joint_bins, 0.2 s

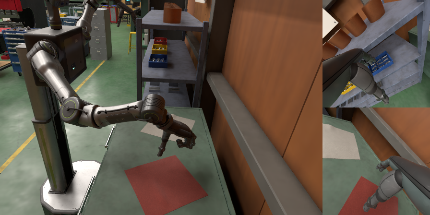R joints 46 53 54 67 -82 -40, 750 -606 1161, 0 0 -100, 89 47 0, 114, tips 18 -13 147, 28 124 148, 8 125 149, -12 48 79, -25 46 71. L joints 42 117 130 111 -78 48, 400 406 1498, 0 0 -100, -100 0 0, 114, tips 18 13 147, 25 -124 148, 5 -125 149, -15 -125 145, -33 -123 122. Torso joints 896. Camera 681 -1287 1707, 0 88 -47, 100 2 5

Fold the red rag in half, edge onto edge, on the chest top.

128 128 128 128 128 128 255 128 129 128 128 126 128 128 127 128 128 128 128 128 128 128 128 128 128 128 128 128 255 128 128 128 128 128 128 128 128 128 128 128 128 128 128 128 128
